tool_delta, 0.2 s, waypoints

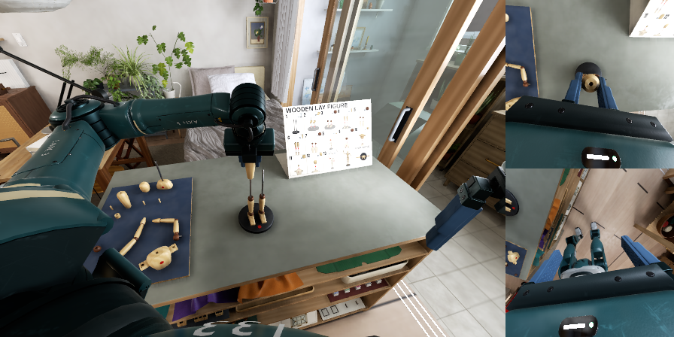R 268 207 99, 0 100 0, 86 0 -52, 110. L -7 319 430, 1 91 42, 100 -1 0, 28. Base. Head 31 38. Camera 570, 0 62 78, 100 0 0

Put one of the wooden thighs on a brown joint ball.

R500500500 L486500531500500500494 B500500500
